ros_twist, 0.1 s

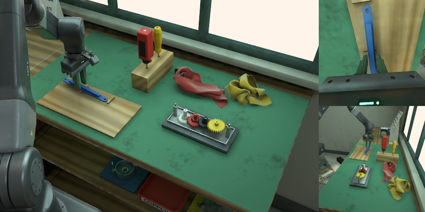R 571 259 45, 0 6 -100, -100 7 0, 21. Base. Camera -141 -452 826, 64 35 -68, 47 -88 -1

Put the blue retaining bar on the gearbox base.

twist: {linear: {x: -0.001, y: 0.005, z: -0.028}, angular: {x: 0.00, y: 0.00, z: 0.00}}
gripper: {position: 0.020}
cmd_vel: {linear: {x: 0.000, y: 0.000}, angular: {z: 0.00}}
